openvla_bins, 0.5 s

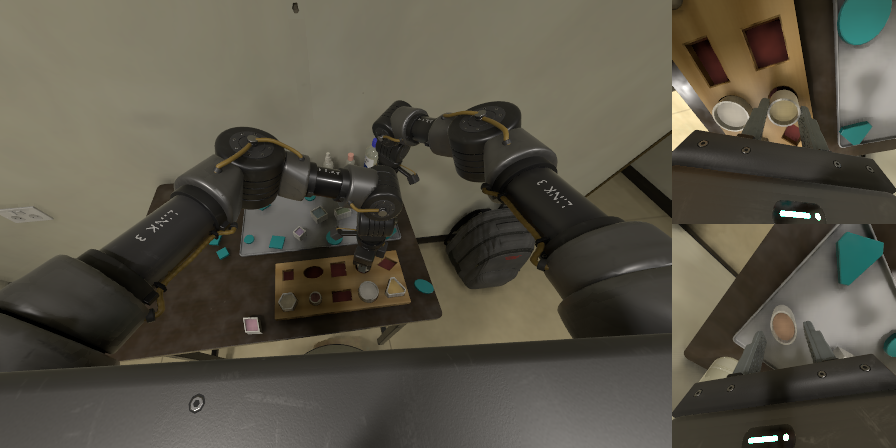R 155 -97 826, 0 56 83, -41 76 -51, 53. L 83 106 691, 0 55 83, 36 -78 52, 41. Base. Camera 687, 0 -56 -83

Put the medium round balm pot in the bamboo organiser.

128 130 130 128 128 128 123 127 129 128 128 128 128 72 128 128 128
